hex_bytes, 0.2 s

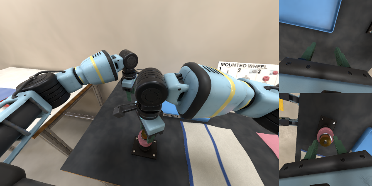R 26 332 178, 0 100 0, -36 0 93, 48. L -48 348 413, 1 100 0, -21 0 -98, 59. Base. Camera 1316, 0 63 78, 100 0 0

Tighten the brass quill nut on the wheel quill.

80080080080680431F90A80080080080080080076C800800800
